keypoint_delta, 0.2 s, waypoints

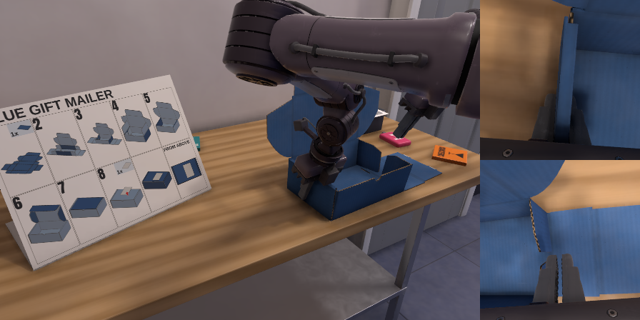R 415 373 879, -33 92 21, 84 18 50, 4. L 161 473 748, -17 94 29, 86 0 51, 9. Base. Camera 498, 0 46 89, 100 -1 0

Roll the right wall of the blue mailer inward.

R565501568478491444468498438 L501503500491499498506499507 B500500500
